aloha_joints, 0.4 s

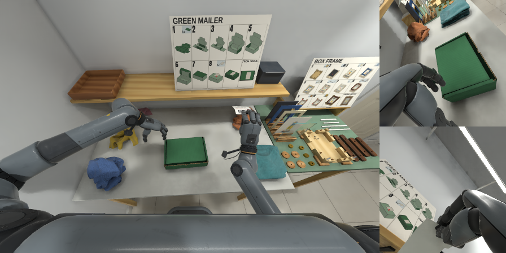R joints -25 22 -22 126 51 42 -51, 499 -240 306, 99 -14 -4, 4 -1 100, 0, tips 16 42 123, 24 51 125, 6 53 125, -13 49 119. L joints 26 65 -42 120 76 -64 -20, 467 179 160, -11 15 -98, -34 92 17, 75, tips 17 -1 124, 28 -92 125, 6 -92 124, -17 -92 121. Torso joints 768. Base. Head 0 53. Camera 124 0 715, 60 0 -80, 0 -100 0
[0.454, 1.136, -0.728, 2.102, 1.327, -1.110, -0.342, 0.78, 0.017, -0.001, 0.124, 0.028, -0.092, 0.125, 0.006, -0.092, 0.124, -0.017, -0.092, 0.121, -0.439, 0.385, -0.388, 2.193, 0.882, 0.736, -0.884, 0.00, 0.016, 0.042, 0.123, 0.024, 0.051, 0.125, 0.006, 0.053, 0.125, -0.013, 0.049, 0.119, 0.768, 0.000, 0.000, 0.000, 0.000, 0.926]

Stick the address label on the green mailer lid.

[0.454, 1.136, -0.729, 2.102, 1.327, -1.109, -0.342, 0.78, 0.017, -0.001, 0.124, 0.027, -0.092, 0.125, 0.006, -0.091, 0.124, -0.016, -0.091, 0.121, -0.462, 0.310, -0.623, 2.110, 0.772, 0.854, -0.976, 0.00, 0.024, 0.074, 0.105, 0.022, 0.027, 0.113, 0.006, 0.041, 0.119, -0.013, 0.048, 0.118, 0.768, 0.000, 0.000, 0.000, 0.000, 0.926]
